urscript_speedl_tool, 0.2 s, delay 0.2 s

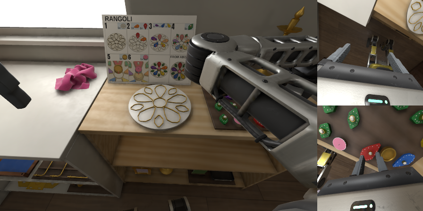R 384 326 290, 0 100 0, 75 0 67, 32. L -258 121 120, 0 100 0, 98 0 17, 110. Base. Head -10 46. Camera 384, 0 72 69, 100 0 0

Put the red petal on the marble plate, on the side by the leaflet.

speedl(in_tool([0.001, 0.006, 0.057, 0.00, 0.00, 0.00]), a=5) # right
rq_move(181) # right
speedl(in_tool([0.000, 0.000, 0.000, 0.00, 0.00, 0.00]), a=5) # left
rq_move(0) # left
set_base([0.000, 0.000, 0.00])
set_head([0.00, 0.00])
